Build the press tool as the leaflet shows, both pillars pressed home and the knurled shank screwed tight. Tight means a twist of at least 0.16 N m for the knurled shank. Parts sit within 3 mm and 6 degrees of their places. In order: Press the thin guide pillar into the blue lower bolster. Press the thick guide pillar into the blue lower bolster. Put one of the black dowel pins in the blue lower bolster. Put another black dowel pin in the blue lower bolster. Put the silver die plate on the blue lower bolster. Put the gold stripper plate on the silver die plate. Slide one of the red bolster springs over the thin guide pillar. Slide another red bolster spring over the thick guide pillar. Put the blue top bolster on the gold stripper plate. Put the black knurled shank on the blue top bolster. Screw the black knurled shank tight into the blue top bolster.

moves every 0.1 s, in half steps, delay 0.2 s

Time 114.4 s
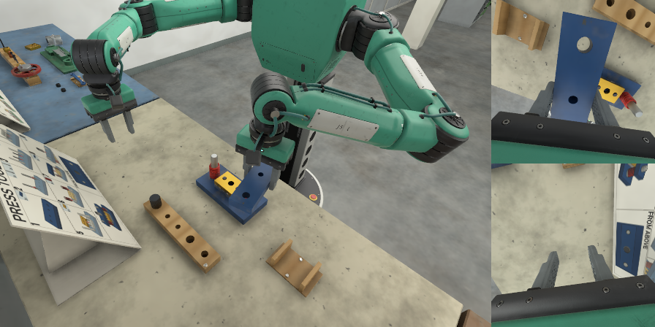C545 R419621393500600500431500427046e415573486 L510617354500600500409500541054e601583363

R501498503 L478494534500466500500
L479496532500466500500
L479494532499464502500e475500501
L479494532499464502500
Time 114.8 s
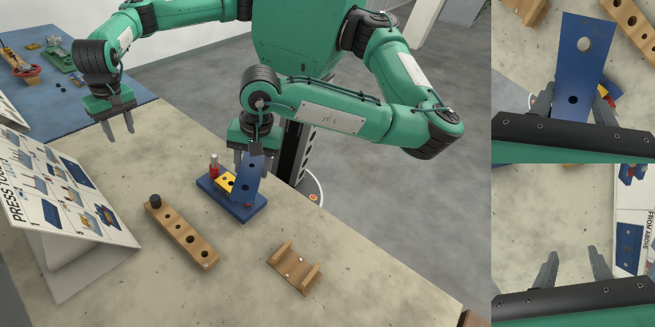C545 R419621393500600500431500427046e415573486 L505617360500600500401500515054e597582363

L478492534500464500500
L478494534500464500500e472490502
L478498534500464500500e476478499
L479500532500466500500
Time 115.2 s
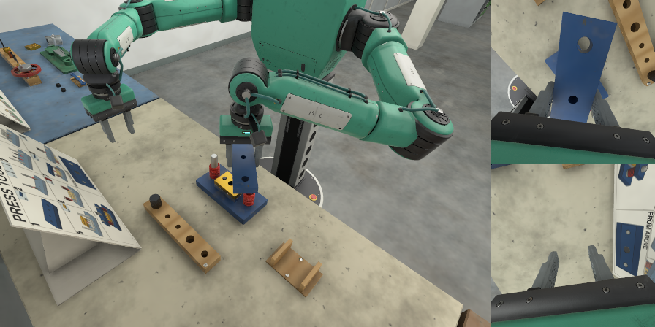C545 R419621393500600500431500427046e415573486 L501617367500600500401500487054e592581363

L481506528500466500500
L482510527500464500500
L488518523500464500500e482510504
L491520518499464502500
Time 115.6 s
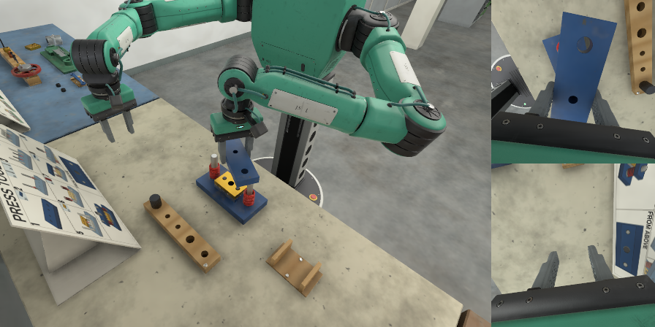C545 R418621393500600500431500427046e415573486 L496620373500600500408500460054e587581363

L496520512499466502500
L499522506500468500500
L498518504500474500500
L500514504500478500500
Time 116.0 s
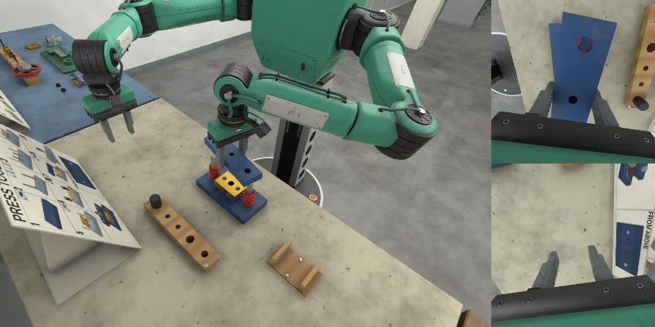C545 R419621393500600500431500427046e415573486 L494625375500600500422500437054e586584364

L501510503500484500500
L502508501500490500500
L502504501500494500500
L503502504
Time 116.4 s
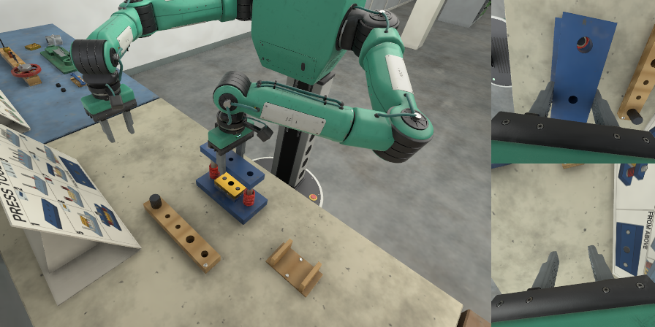C545 R419621393500600500431500427046e415573486 L494629375500600500431500428054e586587364

hold
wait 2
L502496501
L504498502
L504500502
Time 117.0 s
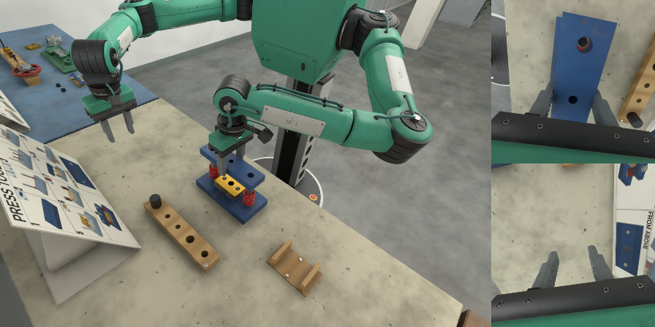C545 R418621393500600500431500427046e415573486 L494630375500600500432500427054e586587364

L502502501497502501500
L502504501
L501506503500500500500
L501506503
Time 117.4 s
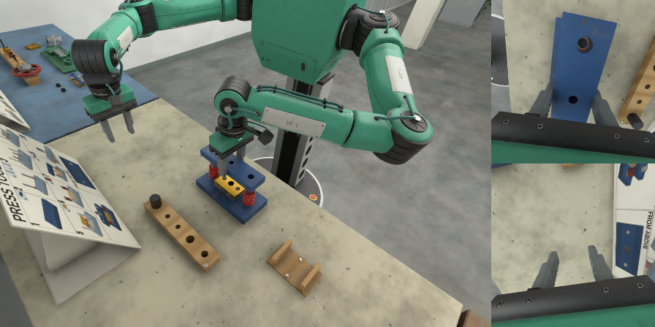C545 R418621393500600500431500427046e415573486 L495632375500600499431499428054e587588365

L501506503
L502504501
L502504501
L501504503e496500498
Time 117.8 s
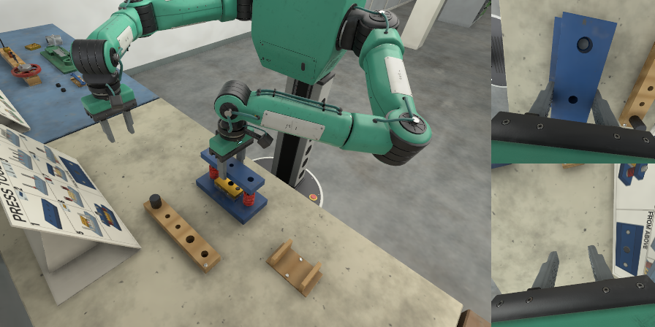C545 R418621393500600500431500427046e415573486 L495635375500600500431500427054e587589365

L501506503
L502504501
L502504501
L501506503
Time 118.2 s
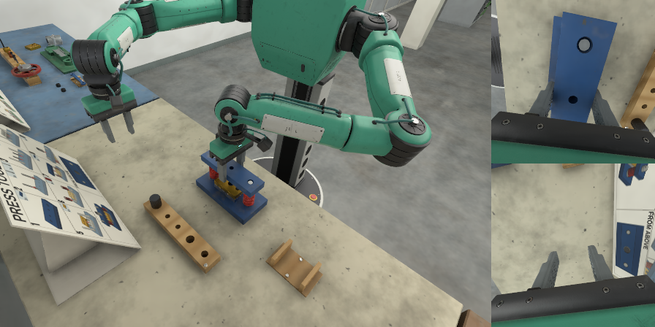C545 R418621393500600500431500427046e415574486 L495637375500600500431500427054e587590365

L501506503
L501506503
L501504503
L501504503
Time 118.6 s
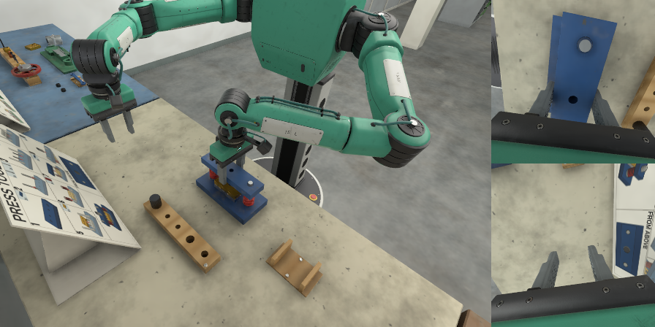C545 R418621393500600500431500427046e415574486 L495639375500600500431500427054e587591365

L502506501
L502506501
L502506501
L501508503
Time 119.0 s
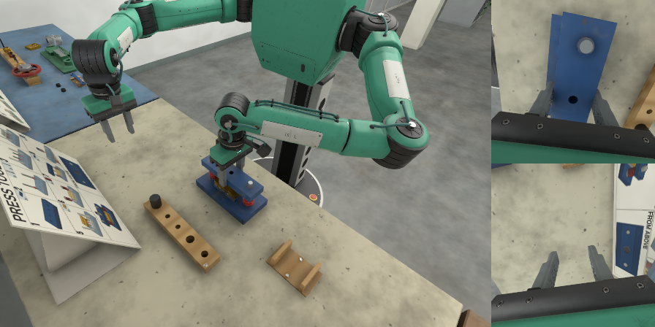C545 R419621393500600500431500427046e415574486 L495641375500600500431500427054e587592365

L502496501
hold
hold
hold
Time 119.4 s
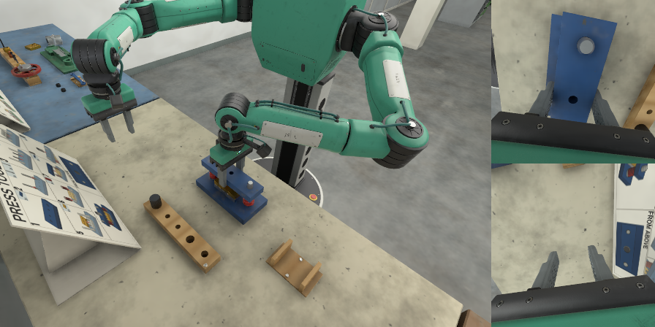C545 R418621393500600500431500427046e415574486 L495641375500600500431500427054e587592365

hold
hold
L501498503500500500518
hold
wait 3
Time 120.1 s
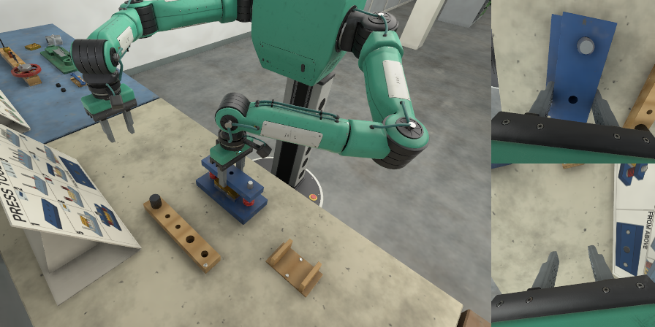C545 R419621393500600500431500427046e415574486 L495641375500600500431500427054e587592365

hold
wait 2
R505498498 L502490501
R510498494 L502480501
R514498487 L502468501
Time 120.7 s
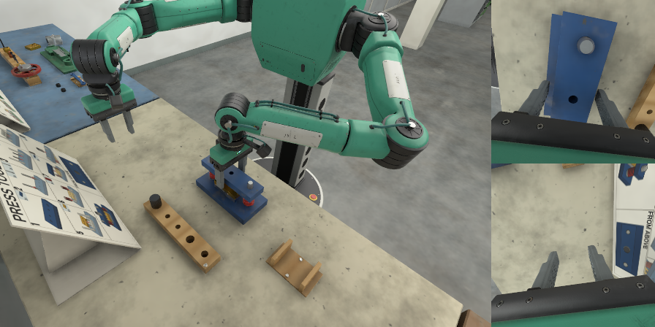C545 R419621393500600500431500427046e415574486 L495641375500600500431500427072e587592365

R516496481 L501458503
R521496477 L501446503
R525498472 L504436500
R530500468 L514430494
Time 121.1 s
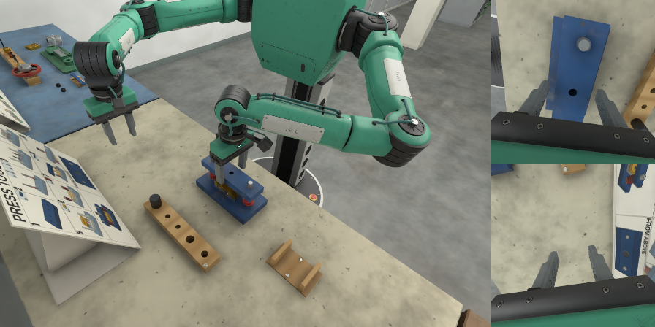C545 R421621389501600500431500427046e418573482 L495634375500600500431500427072e587588364

R532498463 L526428484e515462492
R533496461 L543444473
R533496461 L558464462
R533498461 L567480456
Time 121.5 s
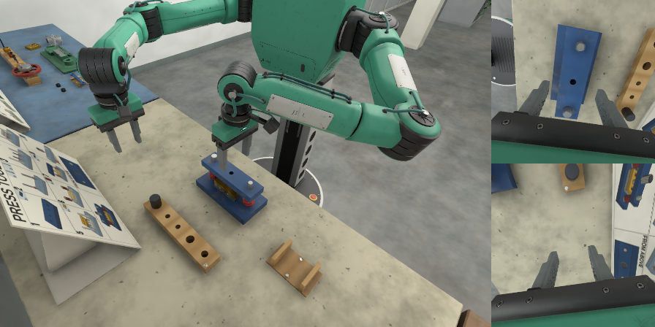C545 R428621381501600500431501427046e424573473 L499619372500600499431499427072e591581363

R533500461 L568486454
R532502463 L568490454
R532504464 L566488455
R529510465 L566486455e558488505
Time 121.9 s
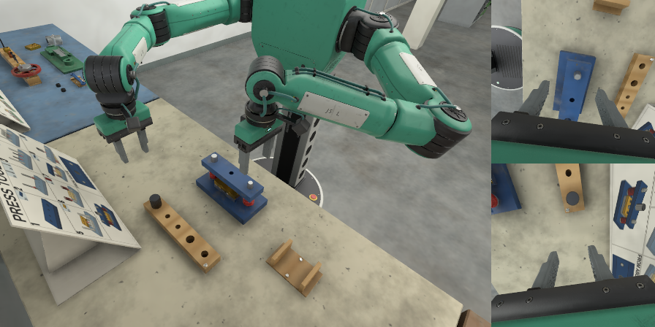C545 R435622372501600500431501428046e433572464 L513615362500600500431500427072e606580363

R528516467 L566488455
R526526471 L566488455
R523534476 L566488455
R517540484 L567488453
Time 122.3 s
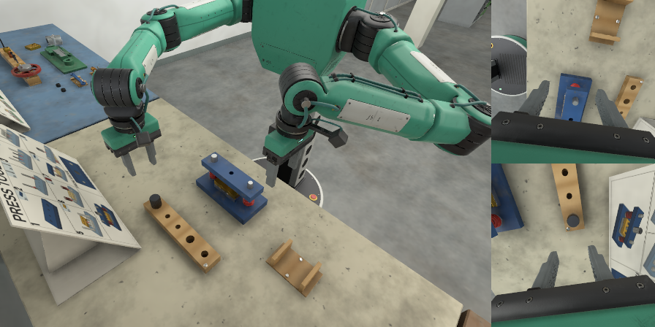C545 R442625363501600500431501427046e443573456 L528613351500600500431500428072e620578364

R512542490 L566488455
R507542495 L558488460
R503538499 L551488465
R501532503 L541488472e523488507
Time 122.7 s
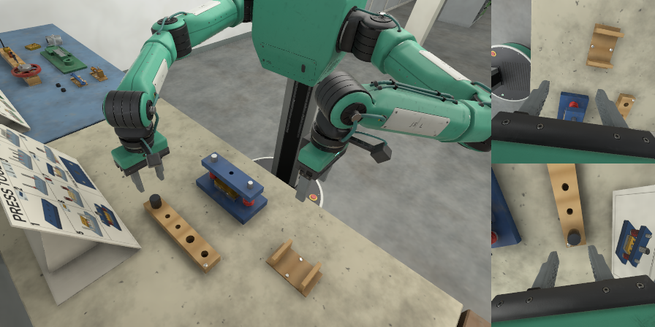C545 R445634359500600500431501427046e449578453 L542611341500600500431500427072e631577367

R500526504 L534490477
R499518506 L526494484
R500512504 L519496489
R500504504 L509496496
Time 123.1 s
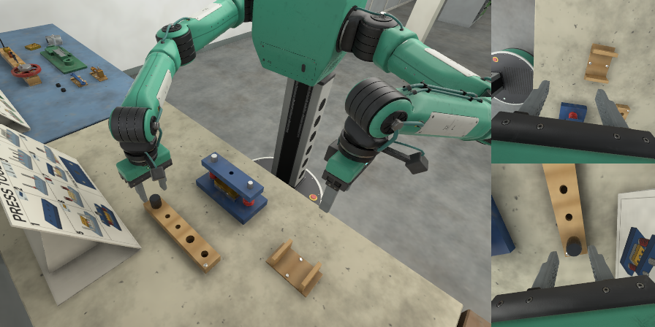C545 R445641359500600500431500428046e450581452 L551609334500600500431500428072e636575369

hold
hold
R500498504
hold
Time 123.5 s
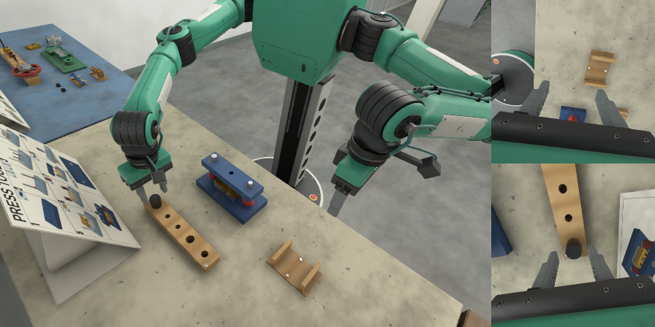C545 R445643359500600500431500427046e451581452 L553609333500600500431500427072e637575369

R502500505500500500503
R500508504
R499518506499500502493
R499526506
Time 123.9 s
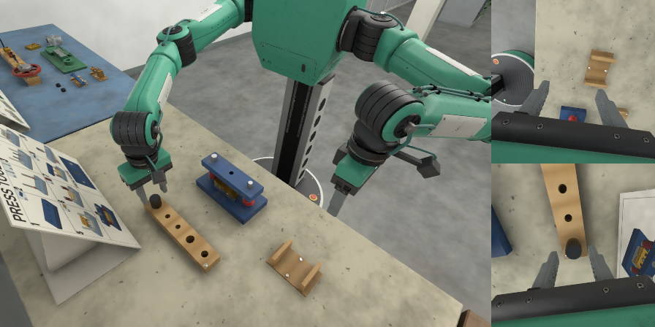C545 R445643359500600500431500427049e451581452 L553609333500600500431500427072e637575369

R496530507500500500489
R497528505
R499522506
R501512507
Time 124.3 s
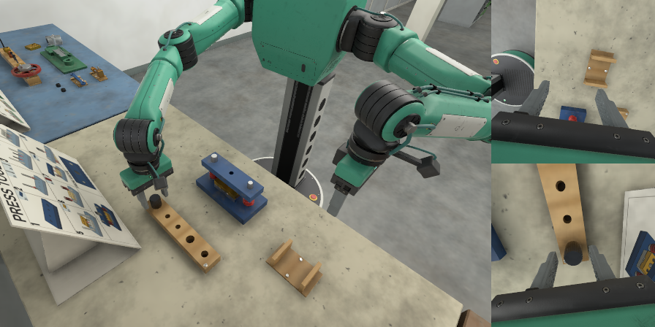C545 R444649359500600500431500427049e452585452 L553609333500600500431500427072e637575369

hold
hold
R500496504499500502462
hold
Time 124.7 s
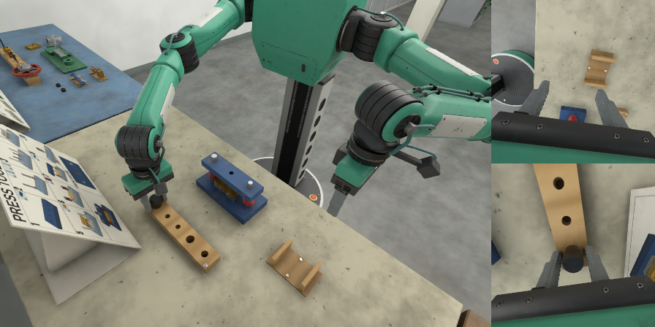C545 R444652359500600500431500427038e452586452 L553609333500600500431500427072e637575369

hold
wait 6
R501496507
hold
hold
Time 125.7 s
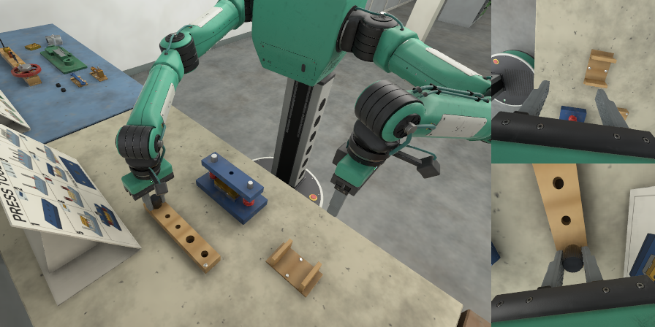C545 R444652359499600500431499427027e452586452 L553609333500600500431500427072e637575369

R500496504
R500494504
R500488504
R500480504
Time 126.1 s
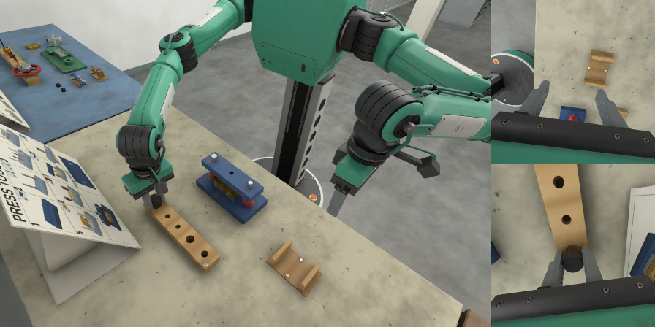C545 R444652359499600500431499427027e452586452 L553609333500600500431500427072e637575369

R502470505
R502460505
R500452504
R500444504501500498500
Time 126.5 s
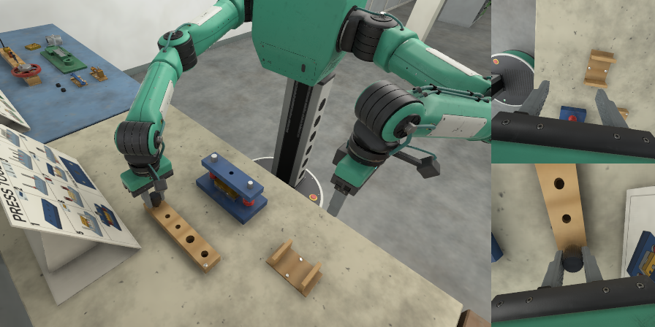C545 R444648359499600500431499427027e450583453 L553609333500600500431500427072e637575369

R504434506
R510428507
R521430511
R535436515
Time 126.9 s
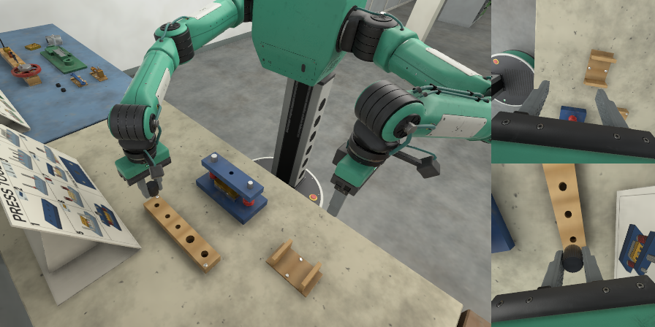C545 R445635359500600500431500427027e448576453 L553609333500600500431500427072e637575369

R548448520
R560462524
R566476525
R568486526
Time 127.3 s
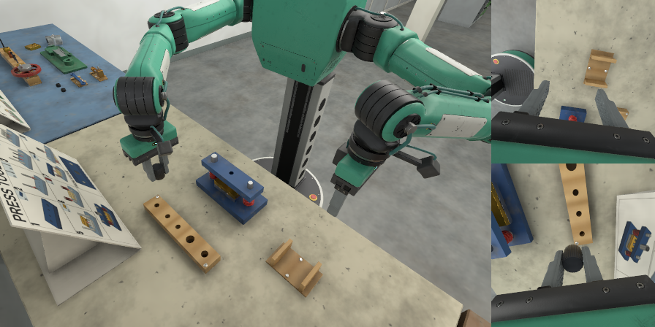C545 R454623362499600500431500427027e444571456 L553609333500600500431500427072e637575369

R568494526
R569498528
R569498528
R570498526
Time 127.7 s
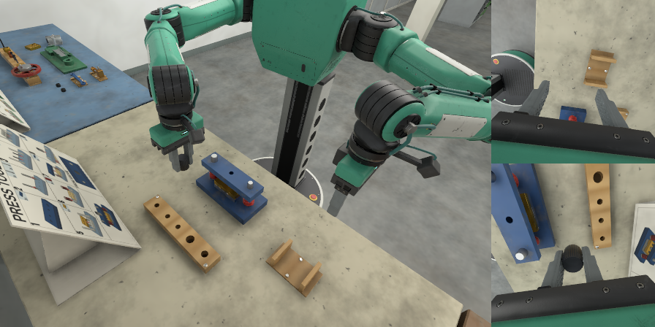C545 R469621367499600500431500427027e442572457 L553609333500600500431500427072e637575369

R568498526e513514493
R566498525
R560500524
R552506522
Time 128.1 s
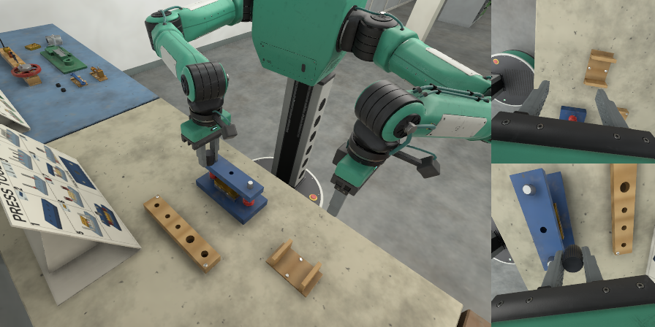C545 R484621372500600500431500427027e444574456 L553609333500600500431500427072e637574369

R535516515
R521524508499498497500
R511522505
R504516506500500500500
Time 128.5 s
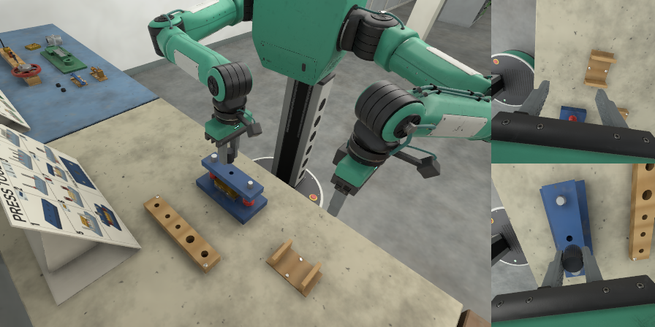C545 R494624376500600500431500427027e445576455 L553609333500600500431500427072e637574369

R500508504
hold
hold
hold
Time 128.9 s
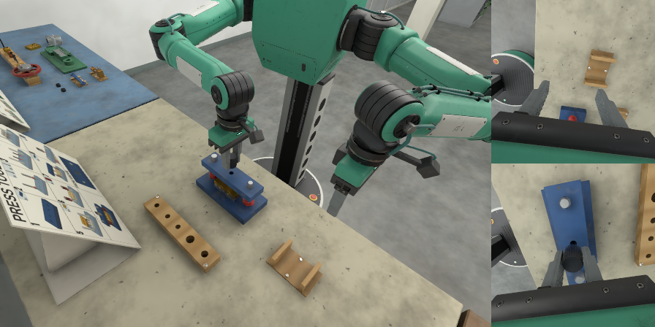C545 R494627376500600500432500427027e445578455 L553609333500600500431500427072e637574369

hold
hold
R499496502
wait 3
R501500503
R501504503
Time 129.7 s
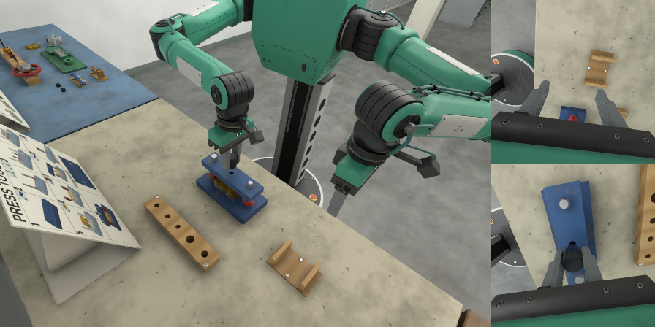C545 R494627376500600500432500427027e446578455 L553609333500600500431500427072e637574369

R501506503
R501504503
R501504503
R501506503
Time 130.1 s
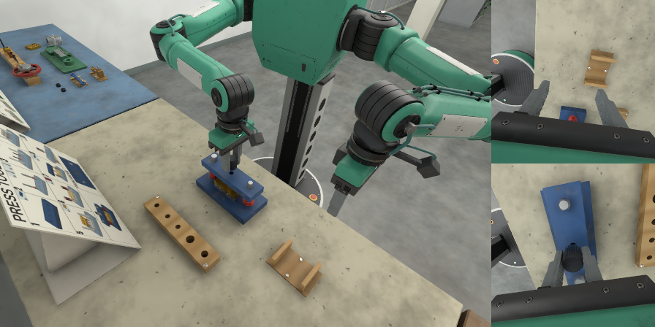C545 R495629375500600500432500427027e446579455 L553609333500600500431500427072e637574369

R498506504
R498506504
R498506504
R500506504
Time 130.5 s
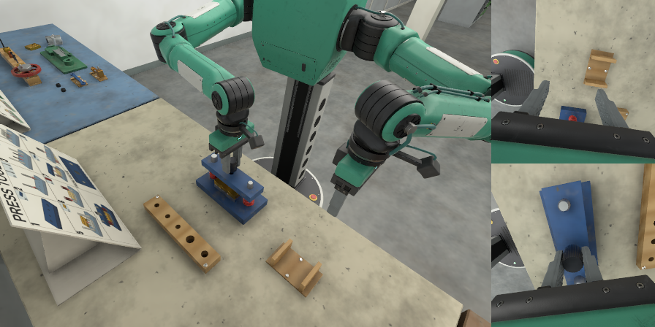C545 R494631375500600500432500427027e446579455 L553609333500600500431500427072e637574369

R501506503
R501506503
R501506503
R501508503 L501498503
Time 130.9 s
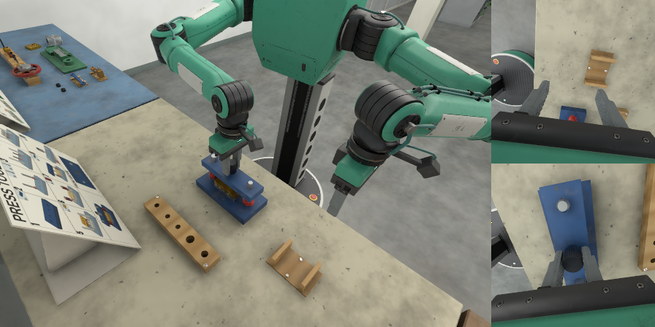C545 R494633375500600500432500427027e446580455 L553609333500600500431500427072e637574369

R501498503
L499498502
hold
hold
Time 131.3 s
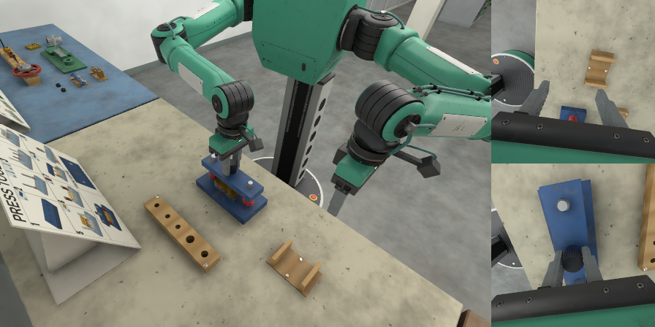C545 R494633375500600500432500427027e446580455 L553609333500600500431500427072e637574369

hold
hold
R501498503500506500500
R501498503500522500500
R501500503498542499500
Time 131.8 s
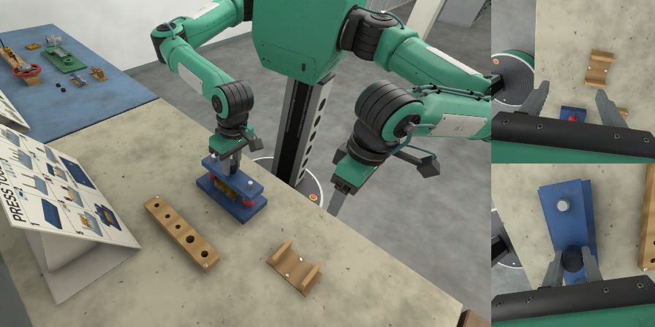C545 R494633375500600500430500428027e446580455 L553609333500600500431500427072e637574369

R501500503498562499500
R501500503500576500500
R502500501500586500500
R502502501498592499500
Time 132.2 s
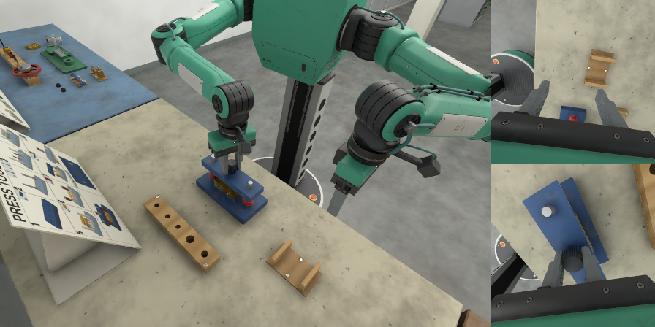C545 R495633376500600500407500464027e446581455 L553609333500600500431500427072e637574369

R499500502498592499500
R499500502500592500500
R499500502500592500500
R499500502500592500500
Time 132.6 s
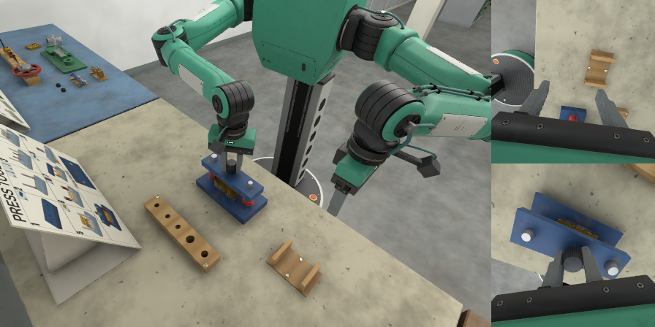C545 R495633376500600501405500532027e446583455 L553609333500600500431500427072e637574369

R499500502500588500500
R499500502499580502500
R496500503500570500500
R496500503500556500500
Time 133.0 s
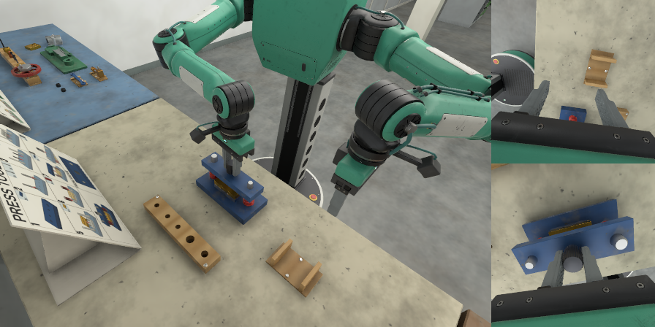C545 R495633375500600500445500583027e447584455 L553609333500600500431500427072e637574369

R496500503499538502500
hold
R496500503500504500500
hold
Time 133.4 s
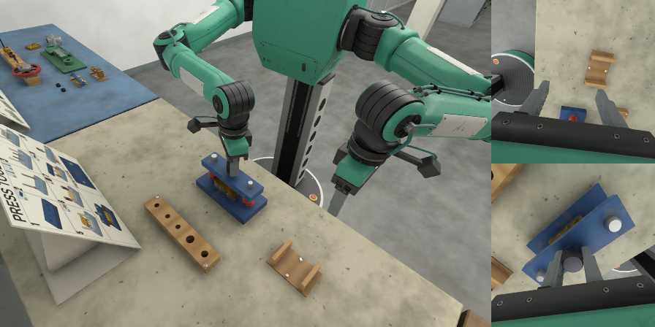C545 R495633375500600500471500596027e447585455 L553609333500600500431500427072e637574369

hold
R496500503500500500506
hold
hold
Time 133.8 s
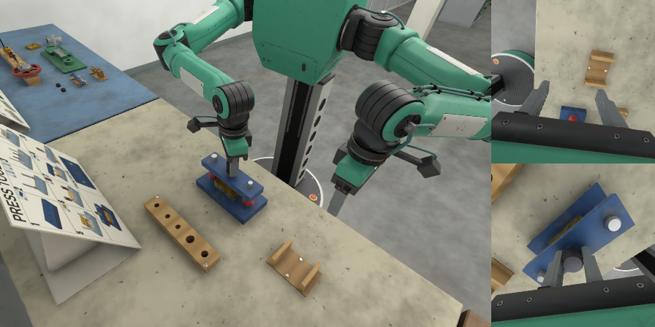C545 R495633375500600500472500596027e447585455 L553609333500600500431500427072e636574369

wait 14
R496500503499506502500
R496500503499518502500
R496500503500528500500
R496500503500530500500
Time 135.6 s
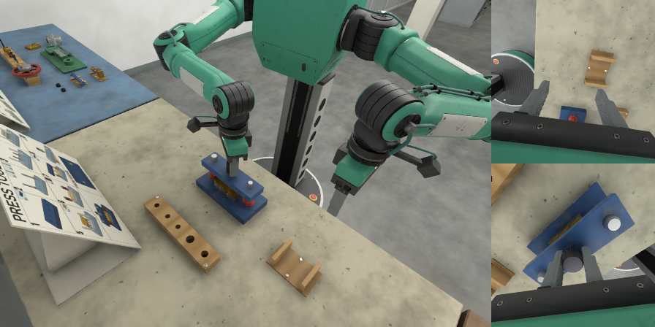C545 R495633375500600500476500597028e447586455 L553609333500600500431500427072e636574369

R496500503500530500500
R496500503500530500500
R495500504500530500500
R495500504500530500500
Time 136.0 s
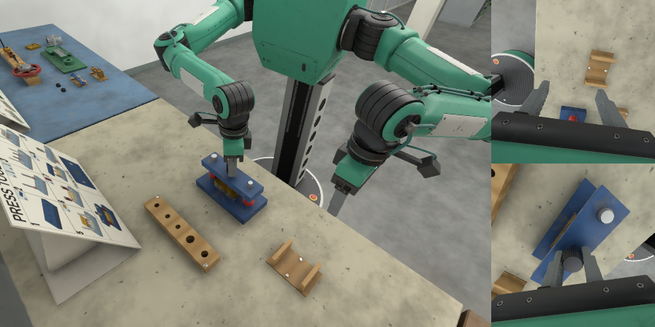C545 R495633375500600500498500600028e447586455 L553609333500600500431500427072e636574369

R497500505500530500500
R496500503500530500500
R496500503500530500500
R496500503500530500500
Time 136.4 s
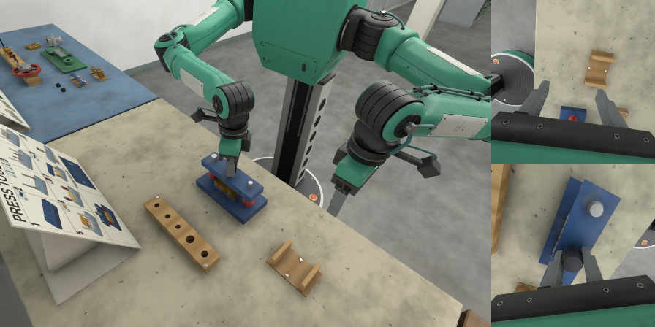C545 R495633375500600500521500598028e448587455 L553609333500600500431500427072e636574369

R496500503500530500500
R496500503500530500500
R496500503500532500500
R498500504500524500500
